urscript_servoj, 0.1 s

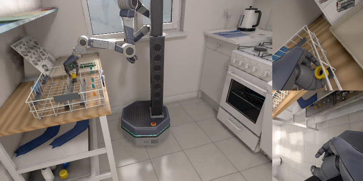R joints -6 -45 0 100 60 -70 0, 68 -3 828, -60 77 -22, 67 33 -67, 12, tips 15 27 124, 15 66 125, 7 43 74, -10 41 66, -21 39 60. L joints 55 12 -39 95 7 -67 2, 489 351 883, 0 0 -100, -96 -30 0, 23, tips 15 -19 125, 15 -71 126, 6 -43 68, -10 -41 61, -22 -40 55. Torso joints 672. Base. Camera -1 1399 1328, 5 -87 -50, -100 -2 -6
servoj([-0.1131, -0.7924, 0.0025, 1.7488, 1.0544, -1.2180, -0.0041]) # right
rq_move(222) # right
set_thumb([0.015, 0.027, 0.124]) # right
set_index([0.015, 0.066, 0.125]) # right
set_middle([0.007, 0.043, 0.074]) # right
set_ring([-0.010, 0.041, 0.066]) # right
set_little([-0.021, 0.039, 0.060]) # right
servoj([0.9679, 0.2181, -0.6776, 1.6525, 0.1187, -1.1714, 0.0346]) # left
rq_move(193) # left
set_thumb([0.015, -0.019, 0.125]) # left
set_index([0.015, -0.071, 0.126]) # left
set_middle([0.006, -0.043, 0.068]) # left
set_ring([-0.010, -0.041, 0.061]) # left
set_little([-0.022, -0.040, 0.055]) # left
set_torso([0.672])
set_base([0.000, 0.000, 0.0000])

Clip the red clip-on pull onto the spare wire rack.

set_index([0.015, 0.065, 0.125]) # right
rq_move(178) # left
set_thumb([0.015, -0.017, 0.125]) # left
set_index([0.015, -0.077, 0.126]) # left
set_middle([0.006, -0.043, 0.072]) # left
set_ring([-0.010, -0.041, 0.063]) # left
set_little([-0.022, -0.040, 0.057]) # left
set_base([0.000, 0.000, -0.0001])
